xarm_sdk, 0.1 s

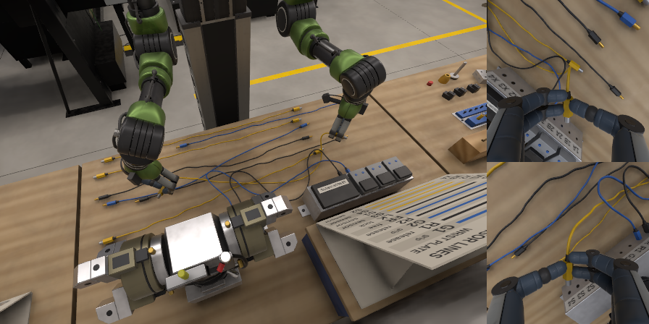R 401 -320 111, 9 16 -98, 54 82 18, 4, tips 0 -10 127, 12 10 131, -12 12 131. L 407 241 111, 14 -14 -98, -58 79 -20, 3, tips 0 10 127, 12 -9 131, -12 -12 132. Base. Camera 756 -206 691, -52 18 -84, 35 94 -1
right.set_servo_cartesian([400.7, -319.5, 111.1, 169.4, -1.0, 147.1])
right.set_gripper_position(24)
right.move_thumb(0.0, -10.0, 127.3)
right.move_index(11.5, 9.5, 130.9)
right.move_middle(-11.5, 11.7, 131.2)
left.set_servo_cartesian([407.2, 241.5, 110.6, -168.5, 1.6, -143.2])
left.set_gripper_position(24)
left.move_thumb(0.0, 10.2, 127.2)
left.move_index(11.5, -9.3, 130.8)
left.move_middle(-11.5, -11.5, 131.8)
base.move(0.0, 0.0, 0.0)

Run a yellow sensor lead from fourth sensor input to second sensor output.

right.set_servo_cartesian([416.3, -324.6, 106.2, 170.1, -1.3, 162.4])
right.set_gripper_position(0)
right.move_thumb(0.0, -1.4, 122.4)
right.move_index(11.5, -0.5, 123.9)
right.move_middle(-11.5, 0.2, 123.7)
left.set_servo_cartesian([422.1, 184.4, 105.6, -170.2, -0.7, -159.7])
left.set_gripper_position(0)
left.move_thumb(0.0, 0.9, 121.8)
left.move_index(11.5, 1.1, 124.2)
left.move_middle(-11.5, -1.1, 125.6)
base.move(0.0, -0.1, 0.0)
